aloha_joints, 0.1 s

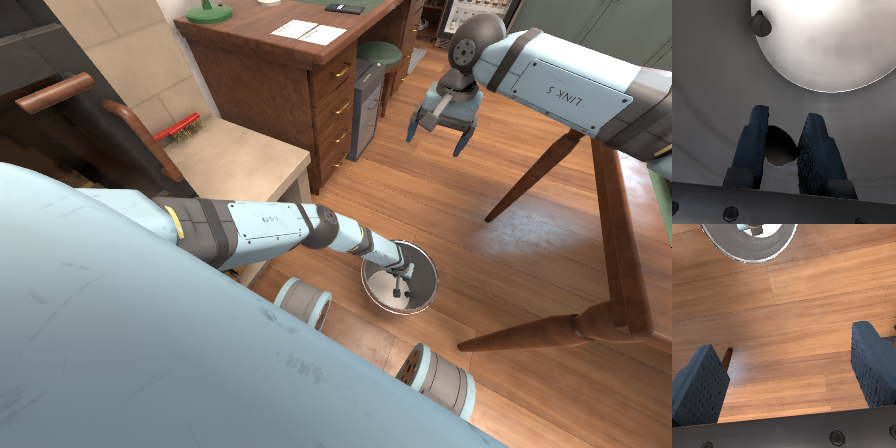R joints 86 9 -85 82 -95 94 -108, 608 42 744, 0 0 -100, 0 100 0, 94. L joints 47 -9 -123 30 82 -27 60, 544 -46 171, 17 -21 -96, -4 97 -22, 25. Torso joints 5. Camera 129 33 1061, 48 26 -84, 47 -88 0
[0.823, -0.164, -2.151, 0.528, 1.428, -0.472, 1.053, 0.27, 1.498, 0.159, -1.481, 1.425, -1.654, 1.638, -1.882, 1.00, 0.005]

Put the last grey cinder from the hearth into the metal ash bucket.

[0.773, -0.204, -2.104, 0.409, 1.482, -0.480, 0.925, 0.69, 1.498, 0.159, -1.481, 1.426, -1.654, 1.638, -1.882, 1.00, 0.005]
